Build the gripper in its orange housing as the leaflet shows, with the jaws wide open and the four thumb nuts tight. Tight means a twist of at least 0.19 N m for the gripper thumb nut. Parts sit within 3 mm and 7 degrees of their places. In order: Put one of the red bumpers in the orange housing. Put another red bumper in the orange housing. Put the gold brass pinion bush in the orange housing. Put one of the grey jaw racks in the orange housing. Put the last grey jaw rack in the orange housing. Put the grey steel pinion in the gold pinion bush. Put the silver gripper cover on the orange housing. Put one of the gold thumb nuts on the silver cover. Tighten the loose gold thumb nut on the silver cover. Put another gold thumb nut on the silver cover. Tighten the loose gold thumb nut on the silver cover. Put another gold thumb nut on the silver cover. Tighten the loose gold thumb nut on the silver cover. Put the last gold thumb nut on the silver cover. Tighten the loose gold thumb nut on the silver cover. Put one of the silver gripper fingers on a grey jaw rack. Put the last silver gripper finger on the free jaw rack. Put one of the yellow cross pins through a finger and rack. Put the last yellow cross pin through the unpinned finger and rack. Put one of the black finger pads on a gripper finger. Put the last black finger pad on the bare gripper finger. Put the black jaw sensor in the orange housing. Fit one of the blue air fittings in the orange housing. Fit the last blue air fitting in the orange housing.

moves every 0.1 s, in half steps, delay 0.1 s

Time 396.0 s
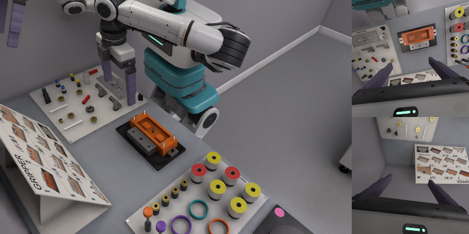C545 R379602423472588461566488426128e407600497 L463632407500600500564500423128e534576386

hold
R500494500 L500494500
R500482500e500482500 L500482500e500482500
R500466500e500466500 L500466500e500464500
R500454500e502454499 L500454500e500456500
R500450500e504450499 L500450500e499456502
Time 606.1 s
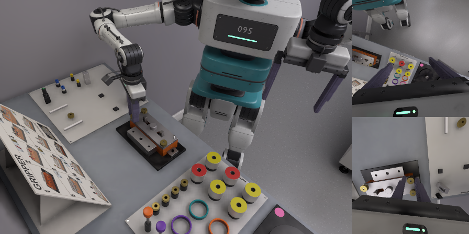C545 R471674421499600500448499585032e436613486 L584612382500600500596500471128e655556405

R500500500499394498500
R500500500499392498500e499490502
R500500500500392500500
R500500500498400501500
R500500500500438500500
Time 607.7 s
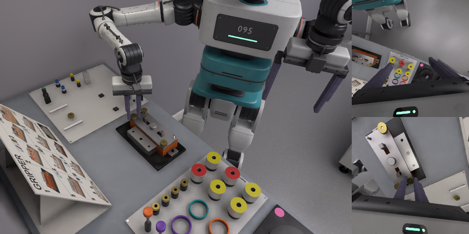C545 R471674421500600500401500485024e436612487 L584612382500600500596500471128e655556405

R500500500500604500500
R500500500500608500500
R500500500500608500500
R500500500500608500500e501498496
R500500500500610500500
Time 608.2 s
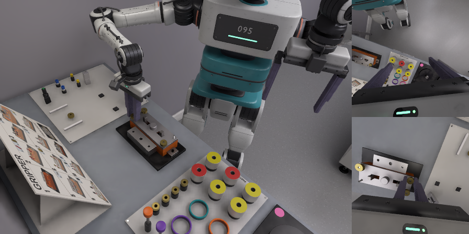C545 R471674421500600500428500570024e436613487 L584612382500600500596500471128e655556405

R500500500500610500500
R500498500500608500500
R500498500500608500500
R502498499500608500500
R502498499500608500500
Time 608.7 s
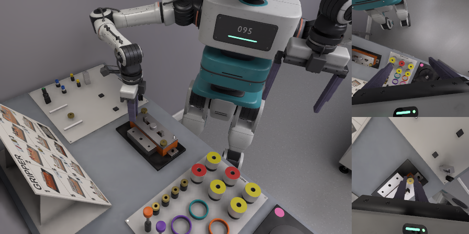C545 R471674421500600500522500597024e436614487 L584612382500600500596500471128e655556405

R502498499500608500500e500500500
R501498498500608500500
R499498498500608500500
R499498498500608500500
R499498498500610500500
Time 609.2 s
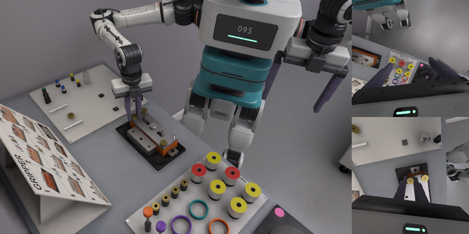C545 R471674421500600501595500532024e436615487 L584612382500600500596500471128e655556405

R499498498500610500500e499498502
R499498498500608500500
R499498498500608500500
R499498498500608500500
R499498498498608501500
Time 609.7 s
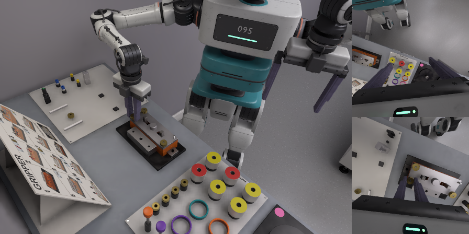C545 R471674421501600501577500436024e436615487 L584612382500600500596500471128e655556405

R499498498500610500500
R499498498500610500500e499498502
R500498500500610500500
R502498499500604500500
R502500499500574500500
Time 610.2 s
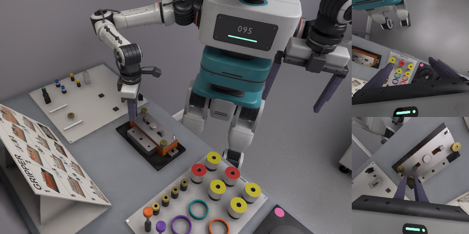C545 R470674421500600500485500401024e436616487 L584612382500600500596500471128e655556405

R499500498500542500500
R499500498500522500500
R500500500500512500500
hold
hold
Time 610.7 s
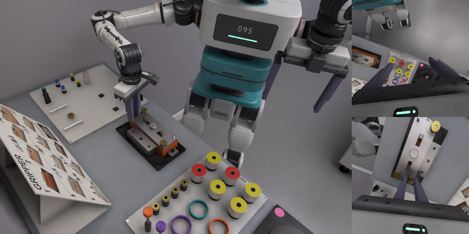C545 R471674421501600500448500415024e437616487 L584612382500600500596500471128e655556405

R500500500498516501500
R500500500500530500500
R498500501500532500500
R500500500500526500500
R500500500500518500500
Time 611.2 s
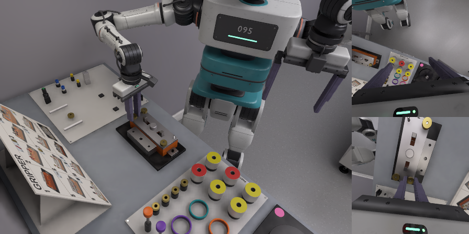C545 R471674421501600500435500424024e437617487 L584612382500600500596500471128e655556405

R500500500500512500500
R500500500500508500500
hold
hold
R500500500501502502510
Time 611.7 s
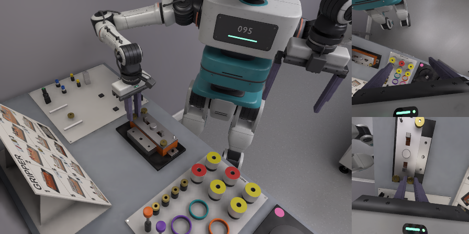C545 R471674421500600499428500430024e437617487 L584612382500600500596500471128e655556405

R500500500501502502508
R500500500500502500500
hold
hold
hold
hold
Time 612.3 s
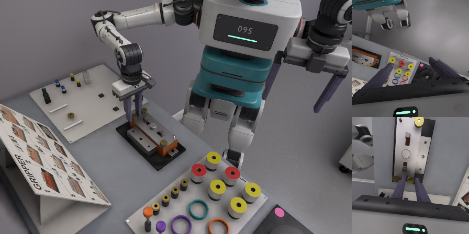C545 R471674421500600500427500431032e437617487 L584612382500600500596500471128e655556405

hold
R498478501
R492458502500496500500
R468470504500474500500
R442494507500450500500
R426510511500438500500
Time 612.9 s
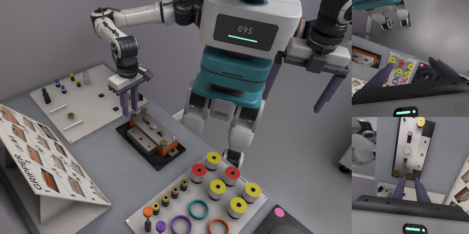C545 R466668421500600499437500422032e436615488 L584612382500600500596500471128e655556405

R421514512500434500500
R421514512500434500500
R423514512500434500500
R421514512501434502500
R421514512501434502500
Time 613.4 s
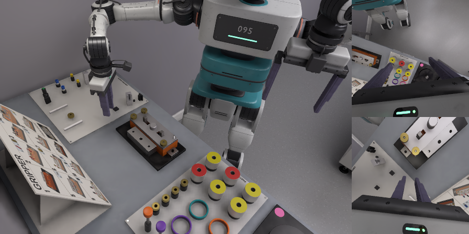C545 R445672425501600500494500400032e435610499 L584612382500600500596500471128e655556405

R420514510501434502500
R422514510498434501500
R423514512498434501500
R421514512501432502500
R423514512501432502500
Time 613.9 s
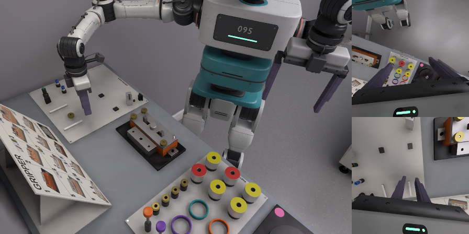C545 R423676428501600500553499415032e435609502 L584612382500600500596500471128e655556405

R426516509499436502500
R444518508499454502500e498496494
R464520505501470502500
R480516503501484502500
R490512501501492502500
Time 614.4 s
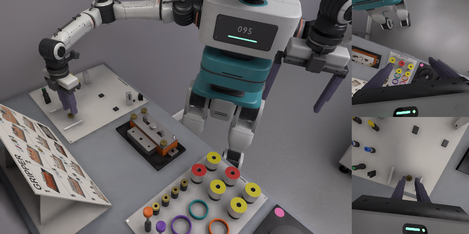C545 R408680430501600500584499446032e435609500 L584612382500600500596500471128e655556405

R496506501501496502500
R498502501
R500500500500498500500
hold
hold
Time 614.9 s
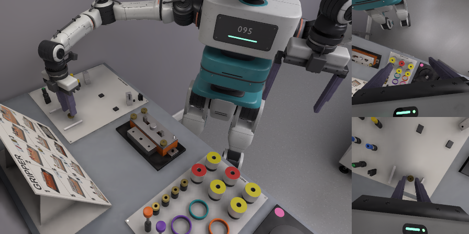C545 R407682431500600500586500449032e435610500 L584612382500600500596500471128e655556405

R500500500
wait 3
R500516500
R499530498
R501528498
R500518500
hold
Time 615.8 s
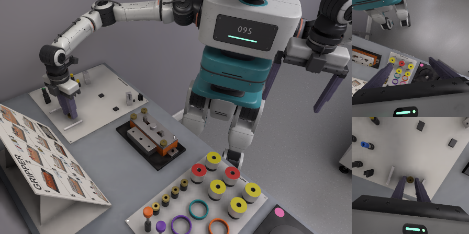C545 R407686430500600500586500449032e435611499 L584612382500600500596500471128e655556405

R500502500
R500500500500500500468
hold
hold
hold
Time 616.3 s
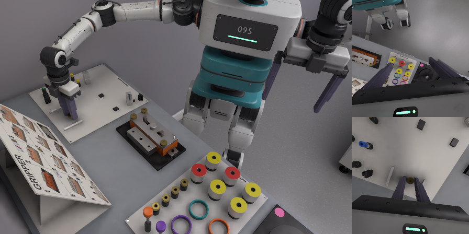C545 R407687430500600500586500449025e435611499 L584612382500600500596500471128e655556405

hold
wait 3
R500472500
R502442499
R506416498
R515408496500496500500
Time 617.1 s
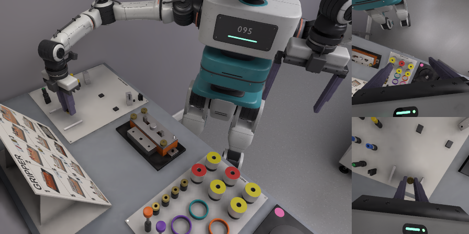C545 R407679430500600500586500449024e435610500 L584612382500600500596500471128e655556405

R537424490500478500500
R559450482500456500500
R580476475502442499500
R596492471501436498500
R602500469501432498500
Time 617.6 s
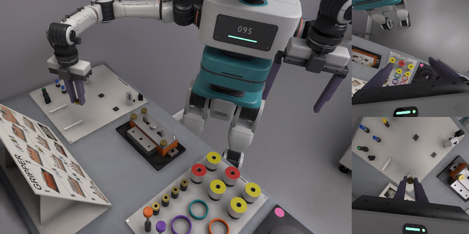C545 R422664426499600500598501481024e435607499 L584612382500600500596500471128e655556405

R604502469499432498500
R604500469499432498500
R602500471500432500500
R602500469500432500500e507512449
R602500469501434498500e510510442
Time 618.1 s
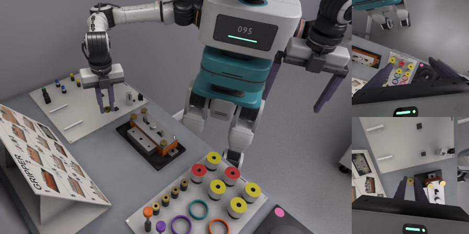C545 R450664417499600500589501545024e435611491 L584612382500600500596500471128e655556405

R602500469501434498500
R602500469499432498500
R602500469500432500500
R602500469500434500500e526500425
R604500469499434498500e528490426
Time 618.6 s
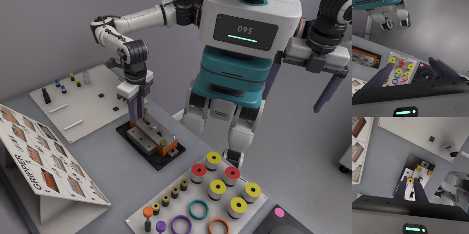C545 R478664409499600501545500589024e440615473 L584612382500600500596500471128e655556405

R602498469499432498500e534484425
R602500469499432498500e540488425
R596502471499438498500e544494431
R569512480498456499500
R538522488498474501500
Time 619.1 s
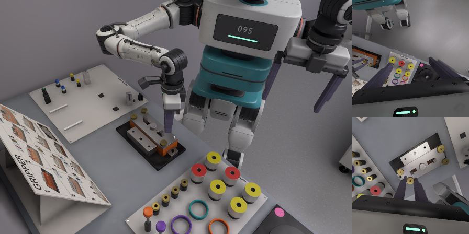C545 R505665400500600501485499599024e450613452 L584612382500600500596500471128e655556405

R517522495500486500500
R510514497499494498500
R505506497
R502502499500500500500
hold
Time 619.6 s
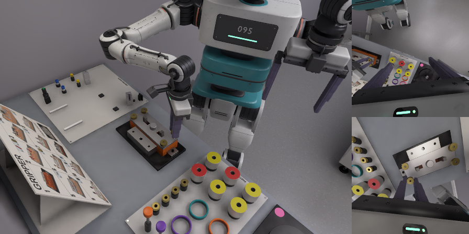C545 R509669399500600500476500597024e453615448 L584612382500600500596500471128e655556405

R500500500
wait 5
R500502500
R500504500
R500508500
R500510500
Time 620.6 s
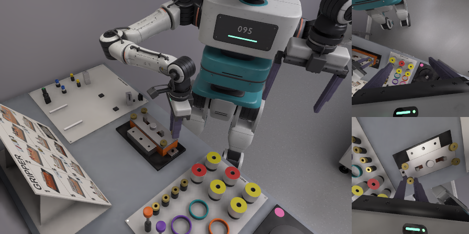C545 R509669399500600500476500597024e453615448 L584612382500600500596500471128e655556405

R500512500
R500512500
R500512500
R500508500
R500504500
